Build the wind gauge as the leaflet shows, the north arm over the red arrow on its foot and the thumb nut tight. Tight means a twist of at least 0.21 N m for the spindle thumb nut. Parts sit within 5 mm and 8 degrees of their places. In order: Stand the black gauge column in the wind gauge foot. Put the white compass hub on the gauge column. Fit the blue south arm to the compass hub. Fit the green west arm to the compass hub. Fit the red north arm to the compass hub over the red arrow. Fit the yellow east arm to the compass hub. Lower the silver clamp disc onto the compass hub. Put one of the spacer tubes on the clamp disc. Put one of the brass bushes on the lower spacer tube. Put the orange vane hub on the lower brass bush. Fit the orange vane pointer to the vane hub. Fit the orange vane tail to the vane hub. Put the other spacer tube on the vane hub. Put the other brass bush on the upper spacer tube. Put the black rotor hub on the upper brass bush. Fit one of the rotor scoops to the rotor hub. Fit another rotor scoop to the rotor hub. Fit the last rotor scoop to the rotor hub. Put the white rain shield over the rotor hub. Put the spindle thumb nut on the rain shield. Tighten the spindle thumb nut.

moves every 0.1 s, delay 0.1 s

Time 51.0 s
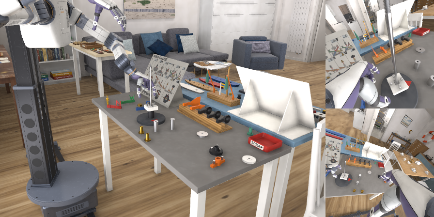C522 R448523529499599514600500505096t515488623i521606624m504606625r487607622l472604602e358509484 L480618606515594469410500457050t515498624i515409625m506456574r490460566l479461560e423557688

Le484522498
Le478528496
Le476528493
Le475526491
Le475525489
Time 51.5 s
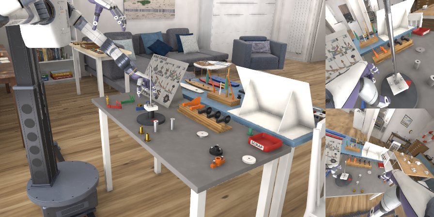C522 R448522529499599514600500505096t515488623i521606624m504606625r487607622l472604602e358509484 L480618606515594468410500457050t515498624i515409625m506456574r490460566l479461560e415567686

Le474524486
Le477519486
hold
hold
hold
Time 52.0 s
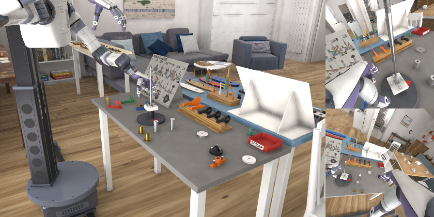C522 R448522529500599514600500505096t515488623i521606624m504606625r487607622l472604602e358509484 L480618606515594468410500457050t515498624i515409625m506456574r490460566l479461560e404577681

L499502504501508500500
L497504508503516501500
L495506513504523501500
L493507516504528501500
L492507518505530501500
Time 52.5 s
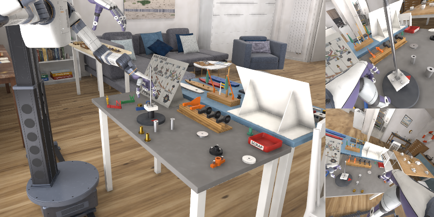C522 R448523529499599514600500505096t515488623i521606624m504606625r487607622l472604602e358509484 L479619609508595470403501475050t515498624i515409625m506456574r490460566l479461560e405576688

L491506517505530500500
L491505516505531500500e510482535
L491506515504531500500e512479532
L492505516504530499500e512477528
L492506516504530498500
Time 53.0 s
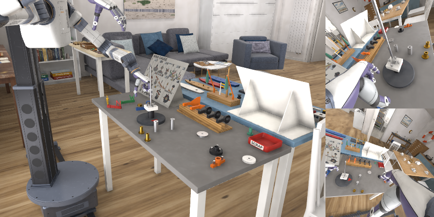C522 R448523529499599514600500505096t515488623i521606624m504606625r487607622l472604602e358509484 L474623618494597478404500529050t515497624i515409625m506456574r490460566l479461560e409569706

L491506515504530498500
L491506515504530498500
L490506515504531497500
L491507515503530496500
L491507515503529496500
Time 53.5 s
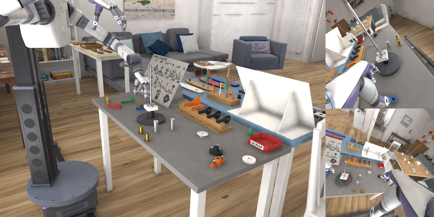C522 R448523529499599514600500505096t515488623i521606624m504606625r487607622l472604602e358509484 L469626626490599491432500573050t515497624i515409625m506456574r490460566l479461560e414557715

L491506513502526497500
L493505510502521497500
L495504507501515498500
L497502503
hold
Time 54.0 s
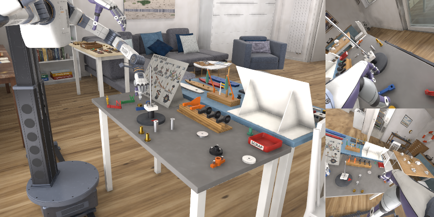C522 R448523529499599514600500505096t515488623i521606624m504606625r487607622l472604602e358509484 L465629632494600498467500594050t515497624i515409625m506456574r490460566l479461560e416554718

hold
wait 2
L500500500500501500500t499503500i501496500m499500511r500500503l500500501
Lt500508500i503490500m498491532r499499525l501503513
L500500500500500500500t500512499i505488499m498463546r496474550l499491537
Lt500511499i505493500m498441537r496448551l495459546
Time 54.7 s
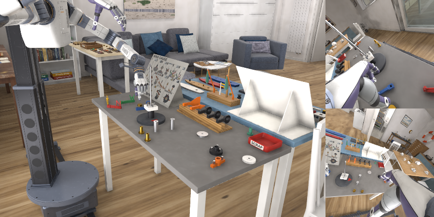C522 R448523529499599514600500505096t515488623i521606624m504606625r487607622l472604602e358509484 L465629632494600498470500595056t515501624i516404625m506456589r490461573l479462564e415554718

Li503494499m500448517r498437528l491439529
Lm500473502r501464507l494446504
Lm500491499r501482498l499477495
Lm500497500r500492498l500490495
Ll500495497
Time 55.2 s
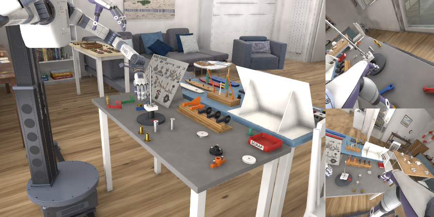C522 R448523529499599514600500505096t515488623i521606624m504606625r487607622l472604602e358509484 L465629632494600498469500595096t515512623i521394624m504395625r488399623l472401605e415554718

Ll500497499
L500503500t500486501i500509501m500510500r500509500l500505503
L500512500t500484501i500512501m500512500r500512500l500508504
L500521500t500486501i500514501m500511500r500512500l500507504
L500524500t500488500i500512500m500512500r500512500l500508503
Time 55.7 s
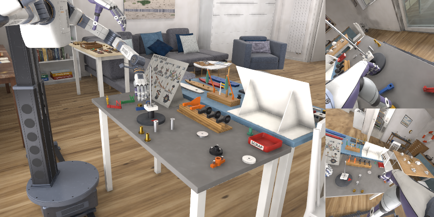C522 R448523529499599514600500505096t515488623i521606624m504606625r487607622l472604602e358509484 L465631632494600498469500595083t515500624i521403625m504402625r487401622l472401605e415555717

L500525499t500487500i500512500m500512500r500512500l500511503
L500524499t500488500i500511500m500512500r500512500l500518502
L500523500t500489500i500512500m500512500r500512500l500515501
L499520500t500492500i500511500m500512500r500512500l500510500e499507491
L499515500t500498500i500502500m500501500r500506500l500502500
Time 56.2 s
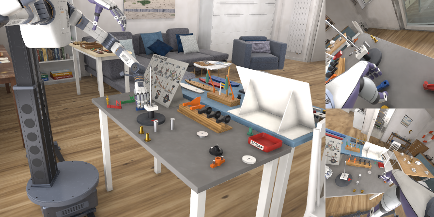C522 R448523529499599514600500505096t515488623i521606624m504606625r487607622l472604602e358509484 L465643632493600498469500595047t515483625i521421626m504420626r487420622l472422609e413561711

Li500503500m500502500l501502500
Lt500498499i500503499m500502499r500502500
Lt500491498i500507499m500506499
Lt501484497i500509499m500506499
Lt500499501i500501501m500502501r500504500l500503500
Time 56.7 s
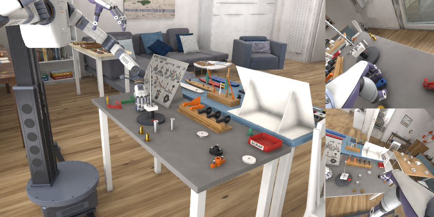C522 R448523529499599514600500505096t515488623i521606624m504606625r487607622l472604602e358509484 L465647632494600498469500595033t515477624i521430625m504427625r487428622l473426609e413562710

Lt500501502i500503501m500504501r500505500l500504500
Lt499502502i500503501m500504501r500505500l500504500
Lt500497500i500506500m500506500r500505500l500505500
Lt500495500i500507500m500506500r500505500l500505500
Lt500495500i500507500m500506500r500506500l500505500
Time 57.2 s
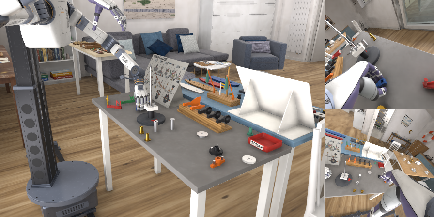C522 R448523529499599514600500505096t515488623i521606624m504606625r487607622l472604602e358509484 L465647632494600498469500595021t515471625i521437626m504434626r487434622l473431609e413562710

Lt500496500i500507500m500506500r500506500l500505500
Lt500500499i500502499m500506499r500506500l500505500
Lm500506500r500506500l500506500
Lt500493498i500506498m500501499r500508500l500509500
Lt501486497i500508498m500500499
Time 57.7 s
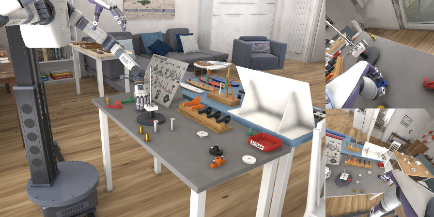C522 R448523529499599514600500505096t515488623i521606624m504606625r487607622l472604602e358509484 L465647632494600498469500595013t515471625i521442626m504442626r487443622l472440609e413562710

Lt501485497m500500499r501502499
Li499508498m500501499r501503499
Lt500486496
L500497500i499510497m500502499r500503499
L500489500r500504498
